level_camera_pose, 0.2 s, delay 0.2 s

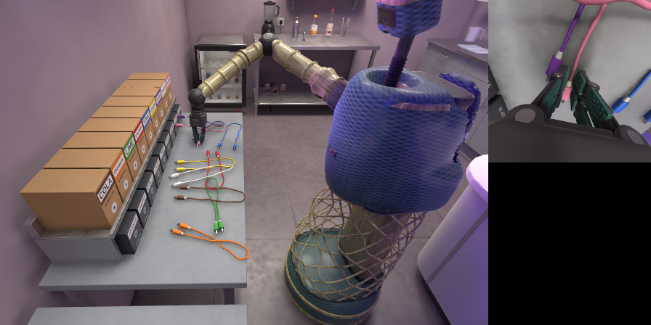R -236 766 1198, -2 99 -12, 99 1 -14, 15. Base. Camera 1637, 0 61 79, 100 -1 0
R441692549498599488599501486015 B500500500

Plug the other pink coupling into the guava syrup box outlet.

R445676547497599488597500475000
